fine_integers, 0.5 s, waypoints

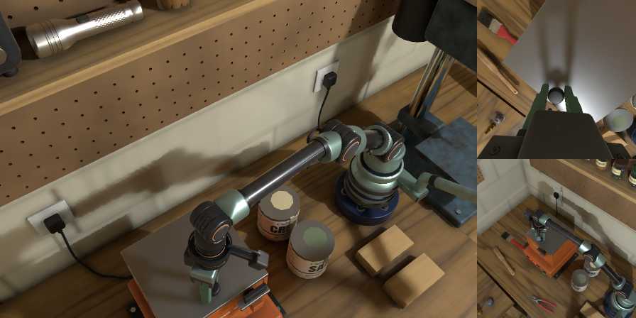R 554 65 284, 8 1 -100, -79 -61 -7, 27. Camera 671 335 1065, -34 -50 -80, -82 57 0
55363,6520,28390,-27779,13670,-1047,2734

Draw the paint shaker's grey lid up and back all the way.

55319,5848,30821,-27217,13722,-2095,2369
